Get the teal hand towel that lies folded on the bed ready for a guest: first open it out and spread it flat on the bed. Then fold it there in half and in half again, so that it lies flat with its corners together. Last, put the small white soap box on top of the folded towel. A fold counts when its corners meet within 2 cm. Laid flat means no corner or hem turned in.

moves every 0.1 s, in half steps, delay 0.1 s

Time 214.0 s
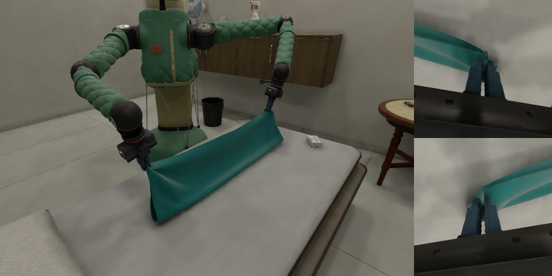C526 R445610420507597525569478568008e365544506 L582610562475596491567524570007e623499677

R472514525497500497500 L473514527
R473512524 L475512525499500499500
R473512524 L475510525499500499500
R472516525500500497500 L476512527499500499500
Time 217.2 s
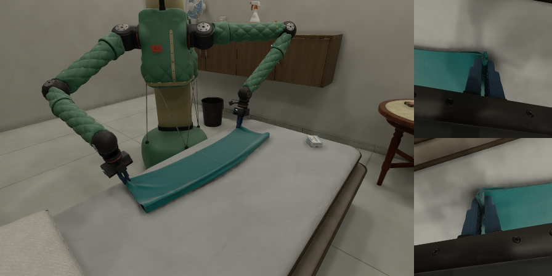C526 R411650453515597517567477570007e313568528 L547649595484597482569524568007e626509663

R503496500 L500498500
R506498497 L501498499
R508496494 L503498494
R508496494501500499500 L503498494
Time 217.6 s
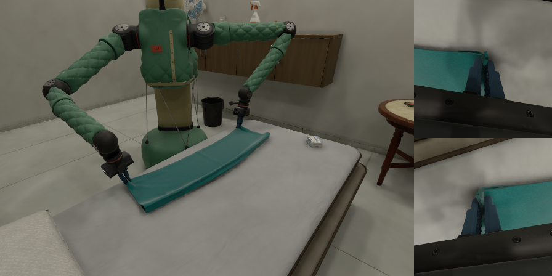C526 R412650452515597517567477570007e314568528 L547649594484597482569524568007e626509663

R510496496 L501498496
R508496497 L501498496
hold
hold
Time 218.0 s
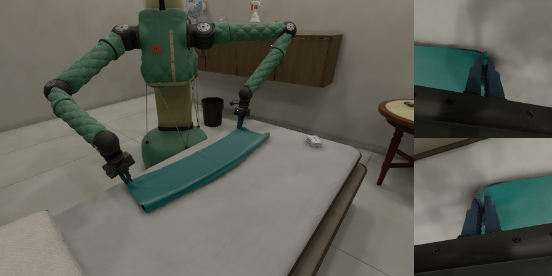C526 R414649451516597518567476570007e316568527 L548649593484597482569524568007e626510663

hold
R500498503499500499540 L499496501500500500540
R500498503499500499540 L499496501500500500540
R499498501500500500540 L499498501500500500540
R500496500500500500530 L499498501500500500539
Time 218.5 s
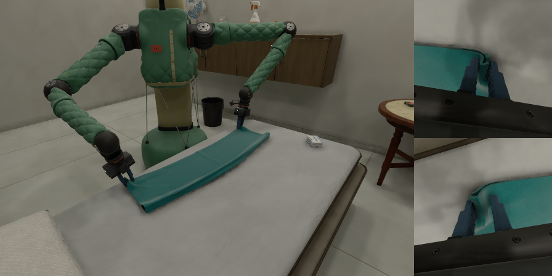C526 R414650451516597517567476570036e316568527 L548649593484597483569524568027e626510663

hold
hold
hold
hold
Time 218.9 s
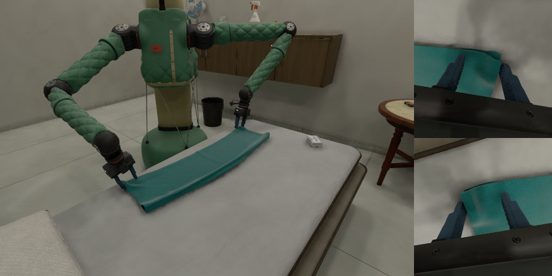C526 R414649451516597517567476570056e316568527 L548649593483597483569524568055e626510663

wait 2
R494496497 L503496506
R489494492 L507494510
R486492486 L511490517
R484490484 L516488518
R487482487496500504500 L517480514503504494500
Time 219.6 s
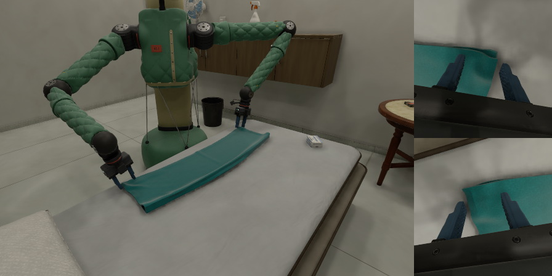C526 R412649449516597517567476570056e316568527 L549649595484597483569524568055e626508665

R490474490493500507500 L517474508507508490500
R493468493492500508500 L514470503507510490500
R494466497492500508500 L511468500507510490500
R496464499492500508500 L507466499507508490500e500496508
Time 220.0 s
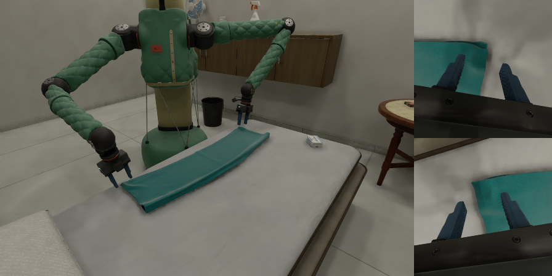C526 R410645447513598514568481571056e315564526 L553645597487598486573519566055e625504669

R496468499494500506500 L504470496507506493500e500504508
R499476499496500504500 L504476496504504496500e499502499
R499484499 L501482499503502497500e500500494
R500490500497500500500 L500488500
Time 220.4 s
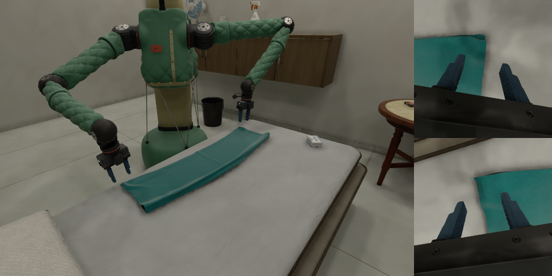C526 R409638446507599508569489572056e313561525 L555638596492599492577511562055e624502671

L499494499
R499496501500500500500
L499498501
L499498501499502499500
